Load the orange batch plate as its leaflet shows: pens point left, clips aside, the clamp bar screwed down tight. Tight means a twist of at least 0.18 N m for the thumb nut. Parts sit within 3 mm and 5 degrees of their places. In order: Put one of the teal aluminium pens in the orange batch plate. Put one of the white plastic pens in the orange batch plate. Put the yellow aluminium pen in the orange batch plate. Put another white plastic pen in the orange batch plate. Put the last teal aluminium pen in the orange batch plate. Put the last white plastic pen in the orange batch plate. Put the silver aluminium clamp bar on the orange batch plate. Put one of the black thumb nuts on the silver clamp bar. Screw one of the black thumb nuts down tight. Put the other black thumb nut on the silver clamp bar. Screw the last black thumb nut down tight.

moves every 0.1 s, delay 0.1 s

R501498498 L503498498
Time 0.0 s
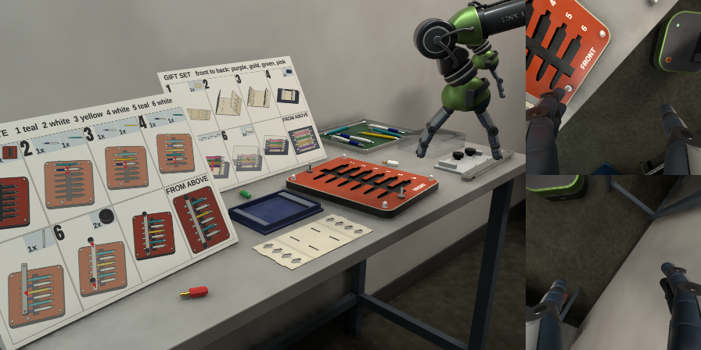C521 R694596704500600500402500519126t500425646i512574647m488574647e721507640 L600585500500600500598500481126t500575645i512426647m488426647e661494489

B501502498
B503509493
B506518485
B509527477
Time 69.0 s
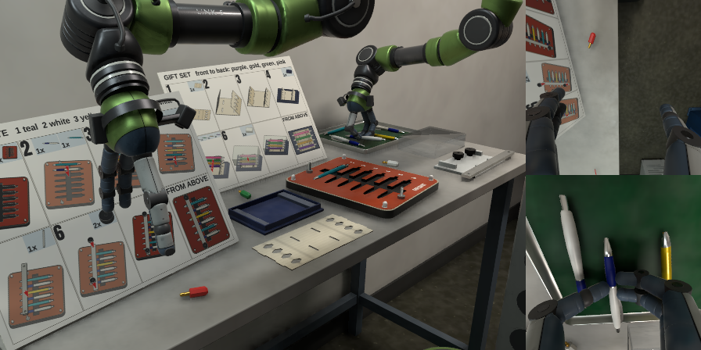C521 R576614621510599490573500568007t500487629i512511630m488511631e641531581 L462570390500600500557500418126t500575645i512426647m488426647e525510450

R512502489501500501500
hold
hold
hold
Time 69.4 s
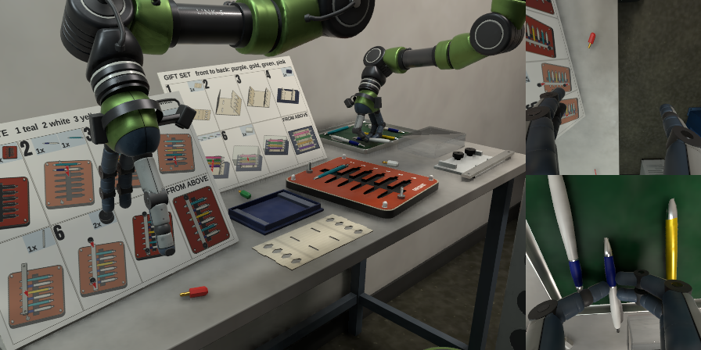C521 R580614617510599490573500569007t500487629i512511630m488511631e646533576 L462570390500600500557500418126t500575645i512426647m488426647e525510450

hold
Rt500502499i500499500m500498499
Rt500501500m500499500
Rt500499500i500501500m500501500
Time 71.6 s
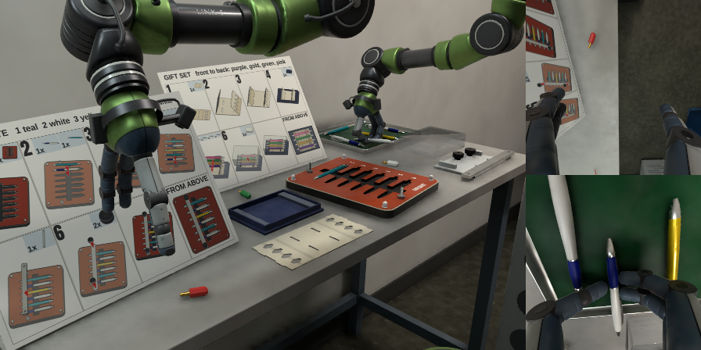C521 R580615617513599494571495570011t500486630i512514631m488513631e645533576 L462570390500600500557500418126t500575645i512426647m488426647e525510450

Rt500501499i500499499m500499499
Rt500503498i500498498m500497498
Rt500503497i500498498
Rt500504498i500497499m500497498
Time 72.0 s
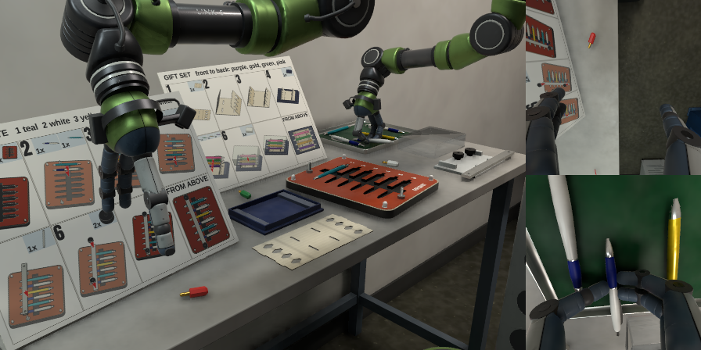C521 R580615617513599494571495570008t500487630i512512631m488511631e645533576 L462570390500600500557500418126t500575645i512426647m488426647e525510450

hold
hold
R502491500
R502481499500499500500
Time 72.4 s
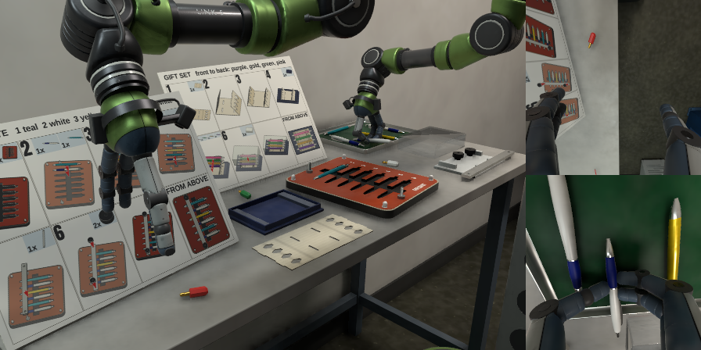C521 R580615617513599494571495570007t500487629i512512631m488511631e645533576 L462570390500600500557500418126t500575645i512426647m488426647e525510450

R501472494501493501500
R498468487501486501500
R494470479501480502500
R491475474501477502500
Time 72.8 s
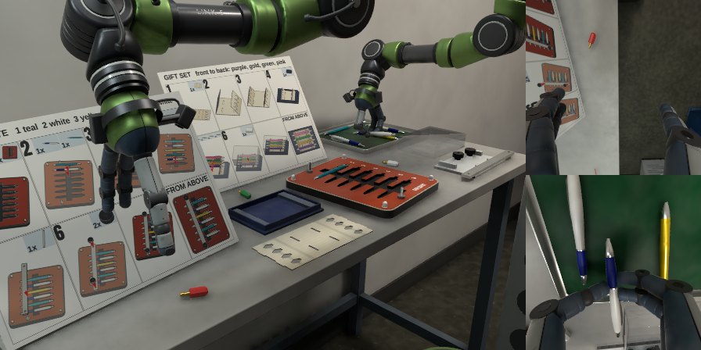C521 R579608616512599495567495574007t500487629i512512631m488511631e647534574 L462570390500600500557500418126t500575645i512426647m488426647e525510450

R490481470501476503500
R489486469502476503500
R488489467501476503500
R487492465501476503500
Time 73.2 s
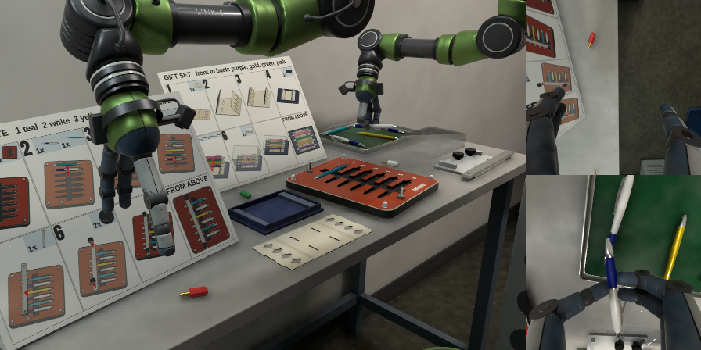C521 R576602607510599500547495588007t500487629i512512631m488511631e647534571 L462570390500600500557500418126t500575645i512426647m488426647e525510450

R486495463501476503500
R485497461501476503500
R485499459501476503500
R484501457501476503500
